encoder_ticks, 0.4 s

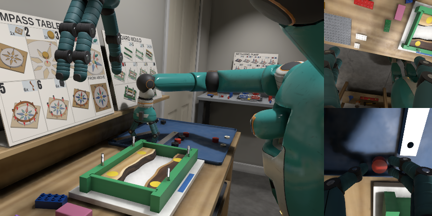R joints 81 57 -62 82 83 -89 -133, 553 -247 886, 0 -1 -100, -100 8 0, 34, tips 0 -26 145, 12 25 146, -12 26 146. L joints 115 79 -66 83 -72 115 -54, 470 337 1199, 0 0 -100, 0 -100 0, 126, tips 0 75 145, 12 -74 147, -12 -74 147. Torso joints 460. Base. Camera 298 702 1218, 19 -96 -19, -98 -20 5
2970,2692,1341,2984,2994,1034,531,34,0,-26,145,12,25,146,-12,26,146,3357,2947,1295,2996,1234,3362,1432,126,0,75,145,12,-74,147,-12,-74,147,460,0,0,2048

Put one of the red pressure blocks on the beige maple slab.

2966,2689,1339,2982,2990,1039,532,31,0,-22,145,12,21,147,-12,22,146,3357,2947,1295,2996,1234,3362,1432,126,0,75,145,12,-74,147,-12,-74,147,460,0,0,2048
